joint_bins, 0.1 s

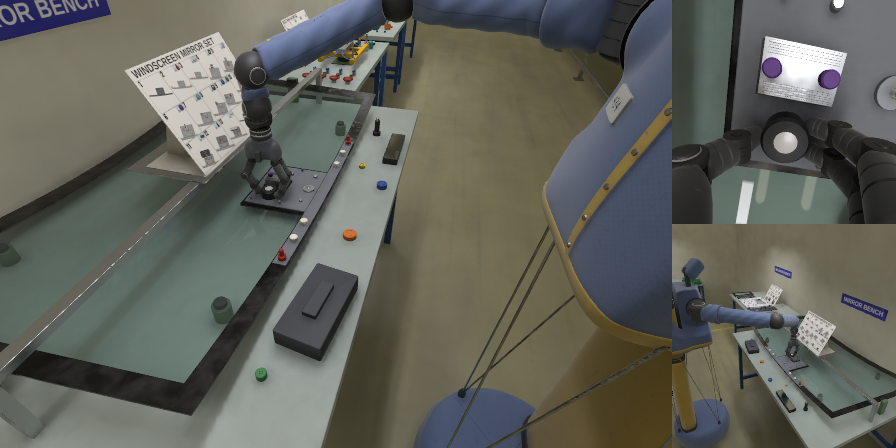R joints 90 40 -110 81 -70 3 -52, 858 -348 62, 0 0 -100, -100 -6 0, 42, tips 0 -33 176, 15 32 178, -15 32 178. Torso joints 819. Base. Camera 444 540 701, 17 -76 -63, -98 -22 0

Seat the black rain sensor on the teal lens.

128 128 128 128 128 128 128 47 128 121 131 128 134 130 128 134 130 128 128 128 128
